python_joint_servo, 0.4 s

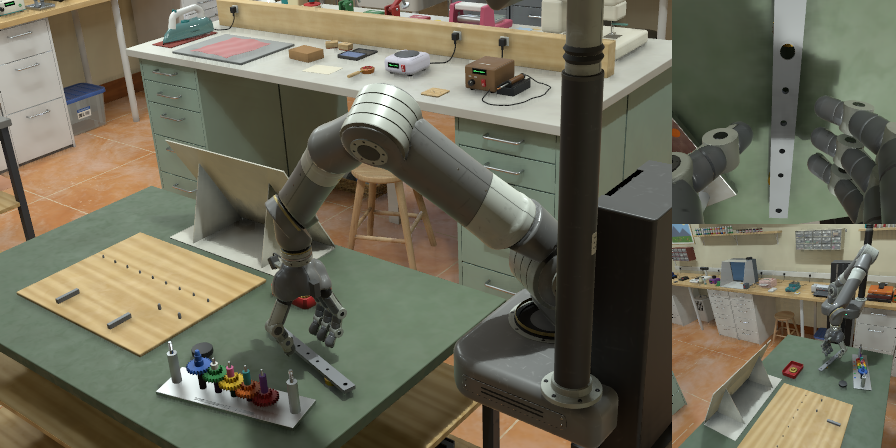R joints -56 41 -51 114 29 55 70, 533 129 61, 0 0 -100, -26 -97 0, 52, tips 0 -41 176, 30 35 178, 0 35 178, -30 35 178. Torso joints 781. Base. Camera -591 1182 1042, 63 -65 -43, -74 -66 -8
arm.servo_j([-0.981, 0.708, -0.890, 1.987, 0.508, 0.963, 1.226])
arm.gripper.move(0.052)
arm.move_thumb(0.000, -0.041, 0.176)
arm.move_index(0.030, 0.035, 0.178)
arm.move_middle(0.000, 0.035, 0.178)
arm.move_ring(-0.030, 0.035, 0.178)
torso.move(0.781)
base.move(0.000, 0.000, 0.000)

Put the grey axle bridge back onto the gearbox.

arm.servo_j([-0.980, 0.709, -0.888, 1.990, 0.516, 0.954, 1.224])
arm.gripper.move(0.045)
arm.move_thumb(0.000, -0.035, 0.176)
arm.move_index(0.030, 0.031, 0.178)
arm.move_middle(0.000, 0.031, 0.178)
arm.move_ring(-0.030, 0.031, 0.178)
